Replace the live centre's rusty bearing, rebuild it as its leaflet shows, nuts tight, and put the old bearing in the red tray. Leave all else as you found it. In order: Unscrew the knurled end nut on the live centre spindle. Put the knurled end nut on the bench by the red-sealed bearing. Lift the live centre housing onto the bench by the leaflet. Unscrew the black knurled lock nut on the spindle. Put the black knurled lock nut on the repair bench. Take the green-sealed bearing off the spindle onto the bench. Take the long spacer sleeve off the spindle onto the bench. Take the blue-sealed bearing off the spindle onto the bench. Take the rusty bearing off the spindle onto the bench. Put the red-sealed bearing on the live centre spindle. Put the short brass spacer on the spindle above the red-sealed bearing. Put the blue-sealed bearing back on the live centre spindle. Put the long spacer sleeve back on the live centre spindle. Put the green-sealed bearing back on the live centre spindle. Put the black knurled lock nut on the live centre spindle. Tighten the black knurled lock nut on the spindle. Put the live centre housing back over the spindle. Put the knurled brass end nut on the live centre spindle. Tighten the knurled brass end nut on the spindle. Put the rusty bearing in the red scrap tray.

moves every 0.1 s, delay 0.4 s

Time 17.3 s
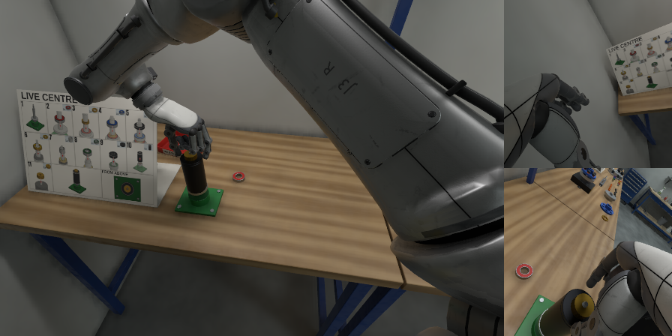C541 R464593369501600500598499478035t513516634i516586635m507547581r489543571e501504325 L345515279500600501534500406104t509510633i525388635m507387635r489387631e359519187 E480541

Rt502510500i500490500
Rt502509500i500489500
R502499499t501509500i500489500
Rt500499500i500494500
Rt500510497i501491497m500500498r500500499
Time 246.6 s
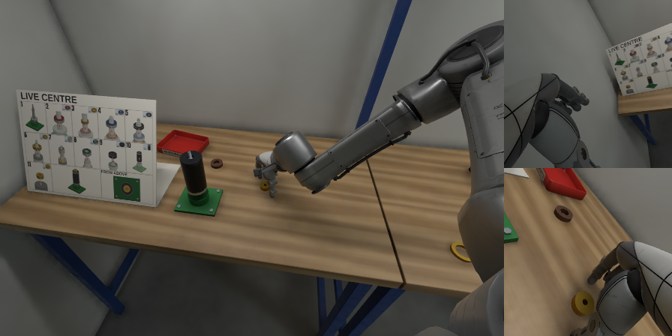C541 R511635384500600501466499594042t512511634i516591635m507547580r489543571e592533344 L344514279500600501534500406104t509510633i525388635m507387635r489387631e358520187 E480541

Rt501507500i500488500
Rt501507500i500494500
Rt501509500i500493499
Rt500501500i501494499
Rt500506498i502487497m500500498r500501498
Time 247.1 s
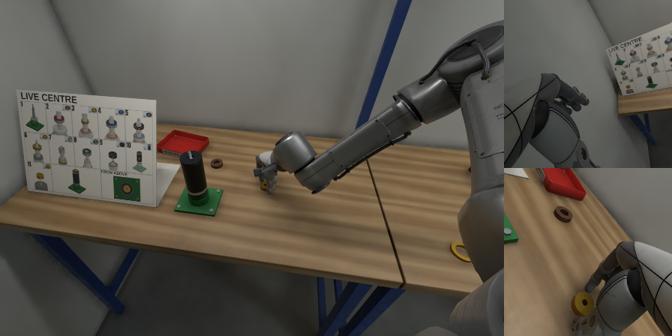C541 R511635384500600501466499594021t514524634i516575636m507547580r489543571e592533344 L344514279500600501534500406104t509510633i525388635m507387635r489387631e358520187 E480541

Rt501512496i503481495m500500496r500500497
Rt501515496r500500497
Rt501517496i502483495m500500497r500500497
R501500499t501517496m500500497r500500497
R501499499t502517496m500500497r500500497
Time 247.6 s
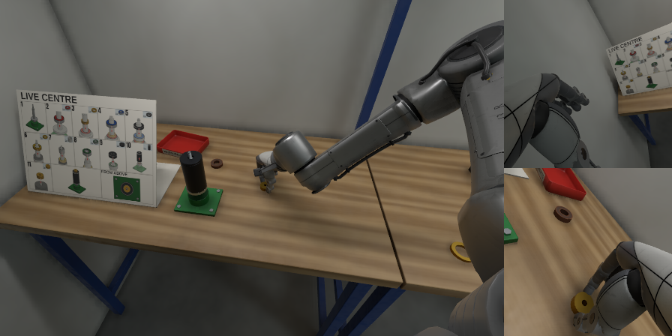C541 R511635384500600501466499594015t515527634i517570635m507547578r489544569e592533344 L344514279500600500534500406104t509510633i525388635m507387635r489387631e358520187 E480541

R501496499t502517496i503483495m500500497r500501497
R501487499t502517496m500500497r500501497
R499477499500496500500t502517496m500500497r500501497e499483496
R491469497500483500500t501517496m500500497e507480492
R484466495500468500500t501517496m500500497r500501498e507479491
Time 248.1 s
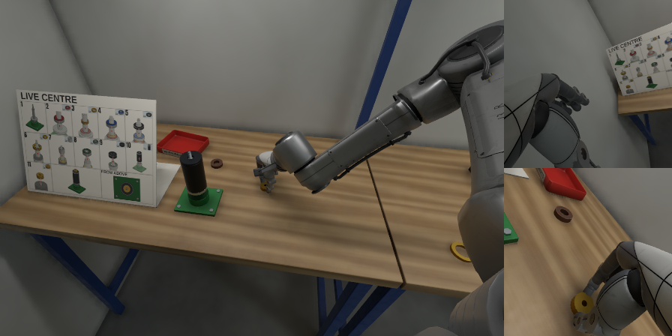C541 R511635383500600501466499594015t515528634i516569635m507547573r489544564e592533344 L344514279500600500534500406104t509510633i525388635m507387635r489387631e358520187 E480541

R480467493500457500500t502517496m500501498e500474492
R480471493500454500500t502517496r500502499e485464495
R484479495500465501500t502517496m500501499e479467498
R490485498500479501500t502517496e478476500
R494491498499487500500t502517496
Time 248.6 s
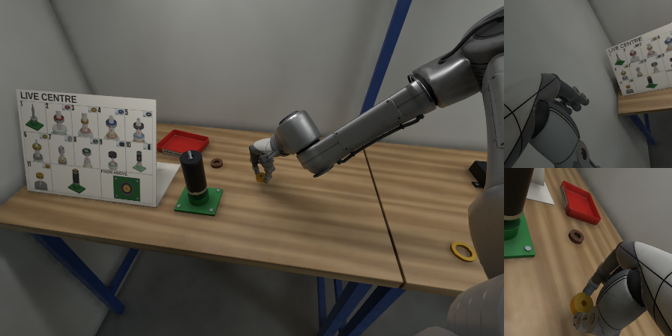C541 R506621382500600501433500574015t515528634i517569636m507548568r489545561e594522340 L344514279500600501534501406104t509510633i525388635m507387635r489387631e358519187 E480541

R496492498499489500500t502517496
R495492497500489500500t502517496
R495493498500489500500
R495493498500489500500
R493491499500489501500e489497502
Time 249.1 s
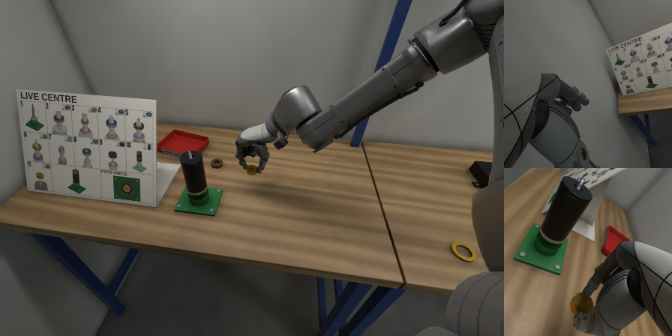C541 R500614380500600500409500541015t515528634i517569636m507549568r489547560e585509339 L344514279500600500534500406104t509510633i525388635m507387635r489387631e359519187 E480541

R492488497500483501500e496507505
R488483494500469499500e491512509
R481476492499456499500e484517513
R477472491499451499500e480526517
R477472491499450499500e474530519
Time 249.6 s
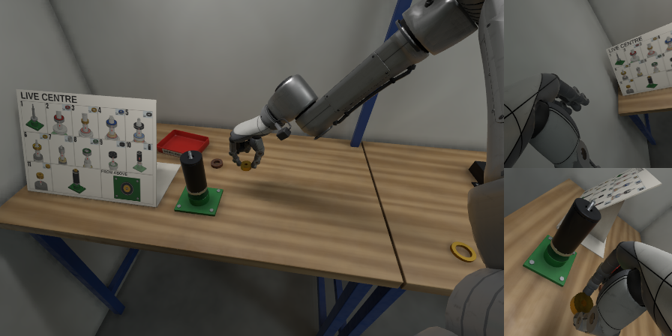C541 R496609379499600501402499519015t515528634i517569636m507549568r489547560e579505339 L344514279500600501534500406104t509510633i525388635m507387635r489387631e359519187 E480541

R478471493499450500500
R478471493499450500500
R476471492499450500500
R474473491499451499500
R471476490499450499500
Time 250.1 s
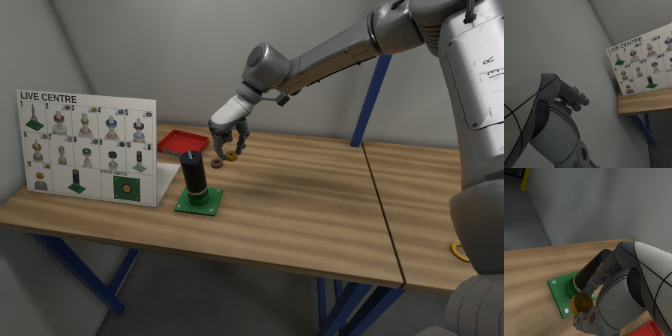C541 R485596375500600501420500440015t515528634i517569636m507549567r489547560e568514346 L344514279500600501534500406104t509510633i525388635m507387635r489387631e358520187 E480541

R470482490500451499500e423512493
R469490490500453499500e424516488
R473498491500461499500e435517486
R482508493500476500500
R493512496500489500500
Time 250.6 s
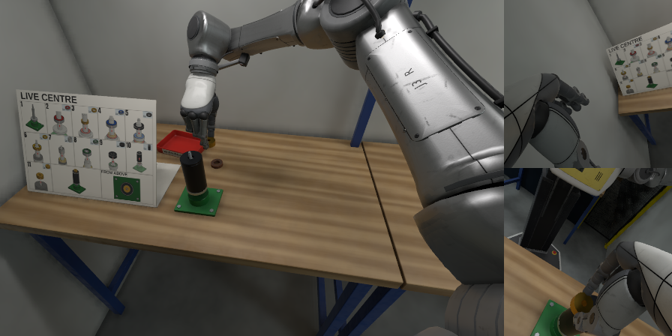C541 R472584371499600500496500400015t515528634i517569636m507549567r489547560e535518347 L344514278500600500534500406104t509510633i525388635m507387635r489387631e359520187 E480541

R500509498
R502502499501499500500
hold
hold
hold
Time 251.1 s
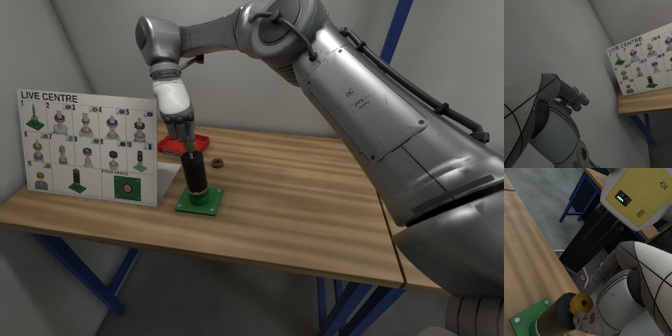C541 R464587369500600499534499406015t515528634i517569636m507549567r489547560e518524343 L345514279500600500534500406104t509510633i525388635m507387635r489387631e359519187 E480541

hold
R502499498
R502499497
R501501497t504517495i502484495
R501504498
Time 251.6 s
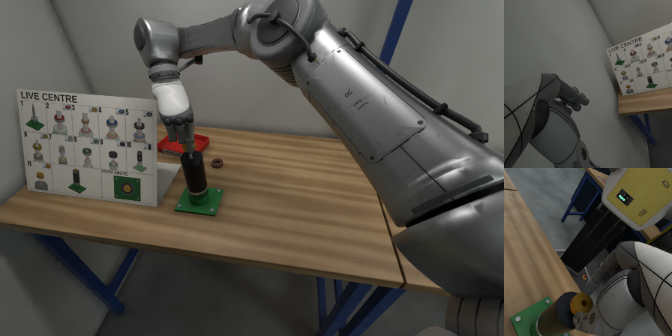C541 R463587369500600500534500406015t515528634i517569636m507549567r489547560e518523343 L345514278500600501534500406104t509510633i525388635m507387635r489387631e359519187 E480541

R501505499
R502505499
R502505499
R502506499
R502505499
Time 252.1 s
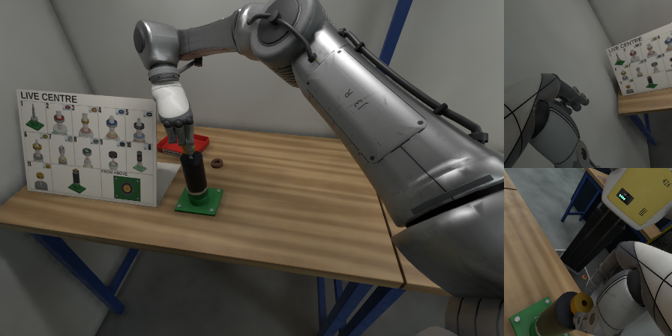C541 R463588368500600500534500406015t515528634i516569636m507549567r489547560e518524343 L345514278500600501534500406104t509510633i525388635m507387635r489387631e359519187 E480541

R502505499
hold
hold
hold
hold
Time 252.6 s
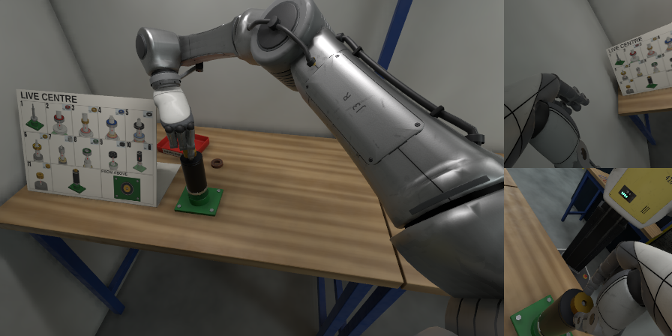C541 R463591368500600500534500406015t515528634i516570636m507549567r489547560e518525344 L345514278500600501534500406104t509510633i525388635m507387635r489387631e359519187 E480541

R501500499e494501498
Re492497496
R501500499500501500500
R501500499500507500500
R501500500500515500500t504516496
R501500500500526501500t504517496i502483495
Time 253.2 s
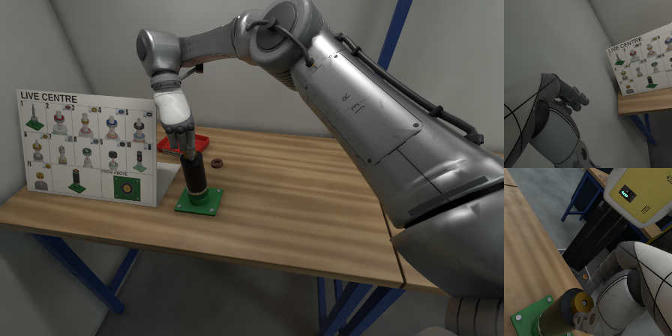C541 R463591368500600500534500406015t515528634i516570636m507549567r489547560e517524343 L345514279500600500534500406104t509510633i525388635m507387635r489387631e359519187 E480541

R501500499500535501500
R501500499500545501500
R501500500500552501500
R501500500500556501500t504517496
R501500499500557501500t504517496e551475498
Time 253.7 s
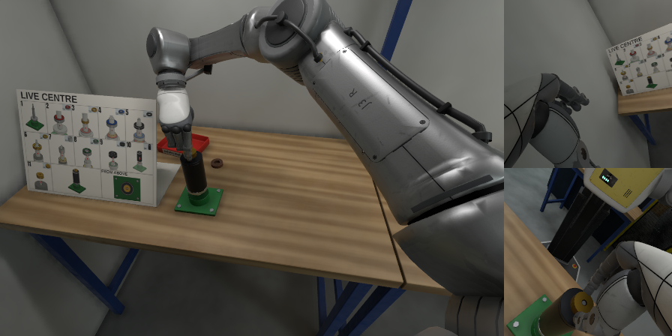C541 R463591368500600500501500400015t515528634i516570636m507549567r489547560e525522346 L345514279500600501534500406104t509510633i525388635m507387635r489387631e359519187 E480541

R502500500500557501500t504516496
R502500500500557501500t504517496i502484495
R502500500501557502500t505518495
R502500499501557502500t504517496
R502500498501557501500t504517496
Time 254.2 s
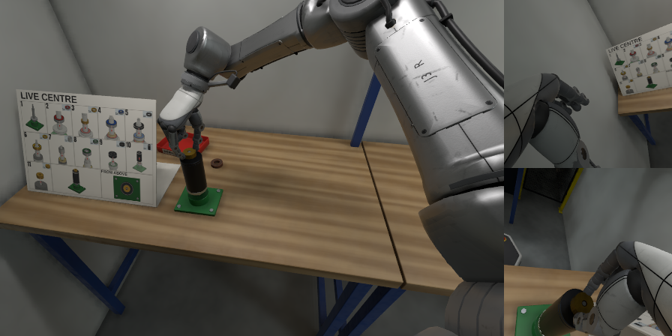C541 R462592368501600500418501442015t515528634i516569635m507549567r489547560e549511346 L344514279500600501534500406104t509510633i525388635m507387635r489387631e358519187 E480541

R500499498500555501500t505517495
R497496498501540502500t505517495
R501498498501524501500t505517496e486484487
R504500498501514499500t505518496i502486496e497496496
R508502499501512497500t506520496i502490497e498498499
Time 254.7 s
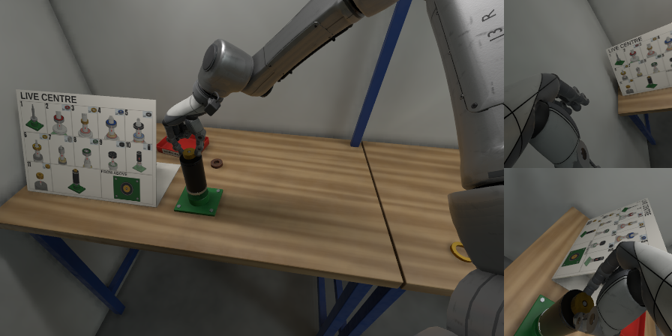C541 R461592369499600499407500537015t515527634i516569635m507549567r489547560e551490334 L344514279500600500534500406104t509510633i525388635m507387635r489387631e358519187 E480541

R505502498501511498500t506521495i502487496e495499499
R502501499501510500500t505517496i502483495e495501500
R503501499500511500500t505517496e495501500
R503501499500511499500t505517496
R502501499500511499500t505516496e494502501
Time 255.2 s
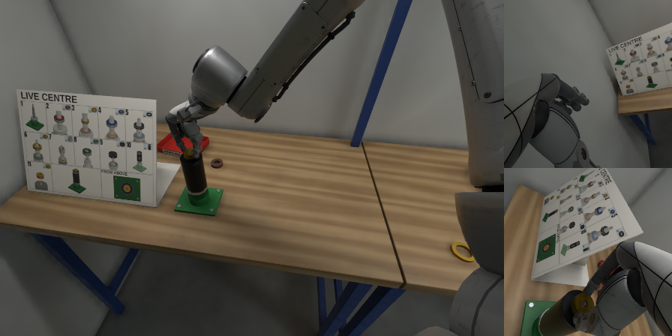C541 R462592369499600500423499564015t515528634i517570636m507549567r489547560e548485331 L344514279500600501534500406104t509510633i525388635m507387635r489387631e359519187 E480541

R502501499500510500500t505516496
R502501499500516500500t505516496e495506504
R502501500500532500500t505516496e488511508
R502502499500548500500t505516496e481519513
R503502499500555499500t505516496e465515506
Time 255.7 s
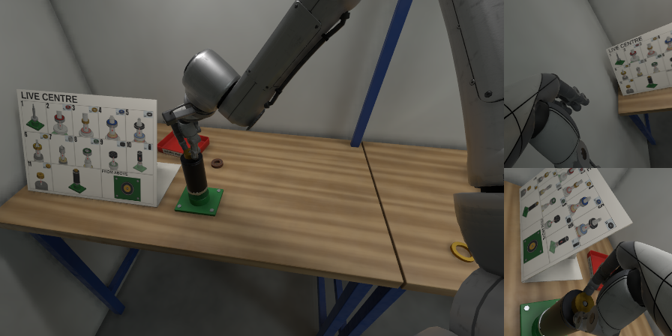C541 R462591369499600500436499577015t515529634i516570636m507549567r489547560e547485331 L345514279500600501534500406104t509510633i525388635m507387635r489387631e359519187 E480541

R503502498499557499500t505516496
R502501497500557498500t505516496
R502501497500557498500t505516496e441508487
R502501497500557499500t505517496
R502501497500557499500t505516496e451519491
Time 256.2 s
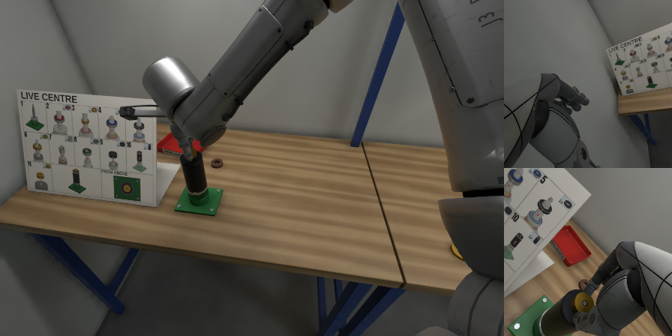C541 R463591370498600500510500600015t515528634i516570636m507549567r489547560e536490333 L345514279500600500534500406104t509510633i525388635m507387635r489387631e359519187 E480541

R502501497499557499500t505517496e454524493
R501501497499557499500t505516496
R501501497499557499500t505516496e466532500
R501501497499550499500t505517495e464525491
R500501497500530500500t505516496
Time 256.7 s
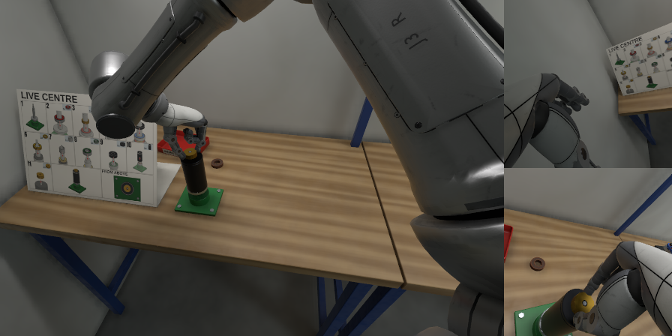C541 R464592369500600501594500535015t515528634i516570636m507549567r489547560e512496327 L345514279500600500534500406104t509510633i525388635m507387635r489387631e359519187 E480541

R499500497500511500500t505517495i502485495e485509494
Rt505517496i502484495
Rt505517496
R501499499500500500500t505516496
Rt505517496
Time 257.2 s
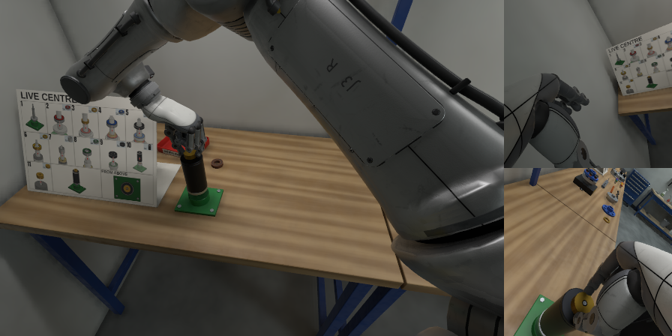C541 R464592369500600500598500479015t515528634i516569636m507549567r489547560e501504324 L345514279500600501534500406104t509510633i525388635m507387635r489387631e359519187 E480541

Rt505517496
Rt505517495
R502499499t505517495
Rt505517496
Rt505516496
Rt505517496
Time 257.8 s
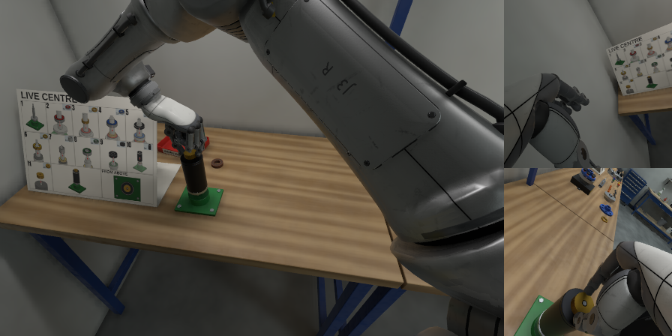C541 R464592369501600500598499479015t515528634i516569635m507549567r489547560e500504324 L345514279500600500534500406104t509510633i525388635m507387635r489387631e359519187 E480541

Rt505518495
Rt505517495
Rt505517496
Rt505517496
Rt505516496
R501499499500499500500t502508498i501493498
R500500498500497501500t500501500i500501500
R500500498500493501500t500499500
R500499498500488500500
R501498499500480500500t500499500i500499500
R501498499500470500500t500498500i500501500
R501499500500459501500t499495500i500504499m500500501r500499501e511477492
R501499500501450501500i500507499m500499506r500498505
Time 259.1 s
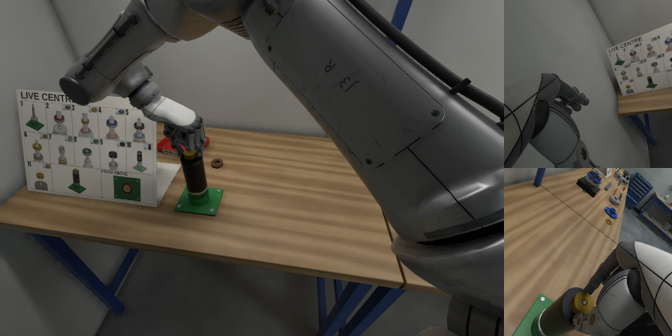C541 R463592369501600500599499488018t515527634i516572636m507549567r489547560e500503324 L345514279500600500534500406104t509510633i525388635m507387635r489387631e359519187 E480541

R502498499501445501500i501506499m500498508r500497507
R502498499501444500500t500500501i500503500m499498508r500498507
R503499499500444500500t500501500i500500501m499500506r500499506e541481508
R502500499500443501500t500501500m500500504e554492521
R502500499499443502500i500499500e567507533
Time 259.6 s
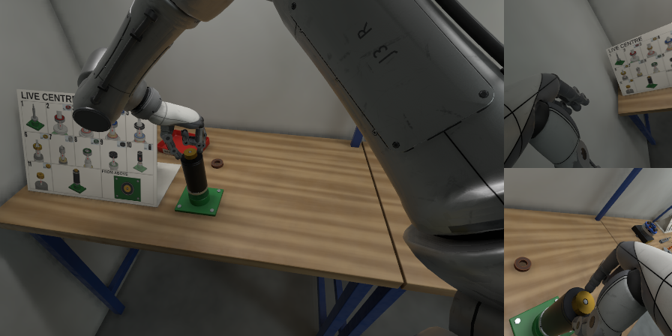C541 R463592369501600500581499559025t514522634i516579635m507547573r489545565e509490321 L345514279500600500534500406104t509510633i525388635m507387635r489387631e359519187 E480541

R502500499499444502500m500500502
R502500500500444502500e572525533
R502499500500443502500
R503500501499443502500e551518515
R503500500499444501500e525501501
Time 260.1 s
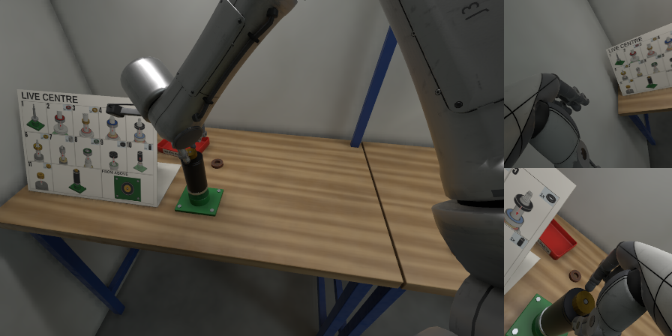C541 R462592369501600500493500600024t514523634i516579635m507546579r489544571e536487330 L345514279500600501534500406104t509510633i525388635m507387635r489387631e359519187 E480541

R502499500499455501500
R501497501499472502500
R501498501499484502500
R502499501500489501500
R502500501500489501500
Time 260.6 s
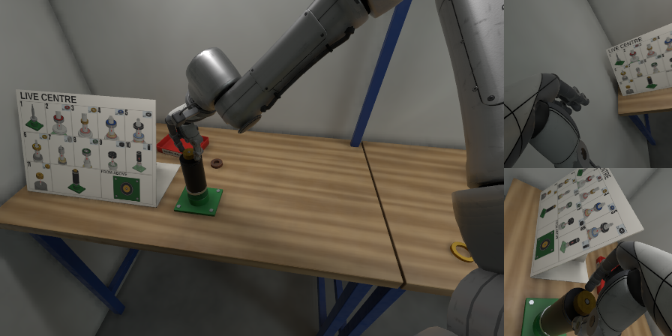C541 R462592368501600501414501551024t514523634i516579635m507547580r489544571e554491335 L344514279500600501534500406104t509510633i525388635m507387635r489387631e358520187 E480541

R502499500500489501500
R500498500500489501500e479492492
R498497499500489501500e493503502
R502500499500489500500e503512509
R506502500499488499500e503512510
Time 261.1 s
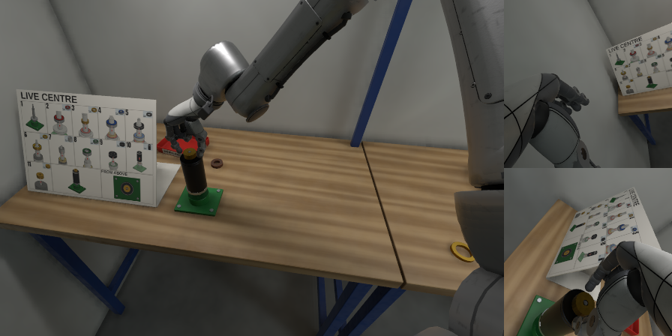C541 R462592369499600500404499529024t514523634i516579635m507547580r489544571e548486331 L345514279500600500534500406104t509510633i525388635m507387635r489387631e359519187 E480541

R504500501499474500500e497516512
R500499499500457500500e495530521
R500501499500446500500e495546529
R502501500499444500500e492557532
R504500501499444499500e483562529
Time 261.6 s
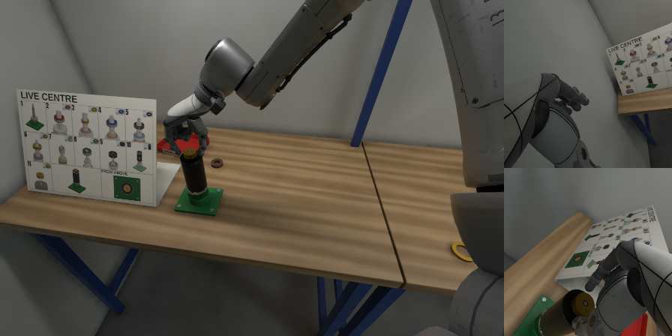C541 R462591368499600500400499502024t514523634i516579635m507547580r489544571e548489334 L345514279500600501534500406104t509510633i525388635m507387635r489387631e359519187 E480541

R504500501499444499500e469558521
R502500500499444499500
R500499499499443499500
R500499498500443499500
R500499498500445499500
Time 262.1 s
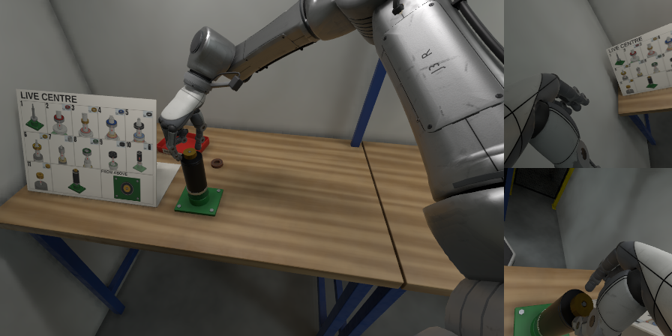C541 R463591368499600501443500418024t514523634i516579635m507547580r489544571e542514346 L344514279500600500534500406104t509510633i525388635m507387635r489387631e359519186 E480541

R501499498499462499500
R501499498499483499500
R502500499500496499500
hold
Ri500499500
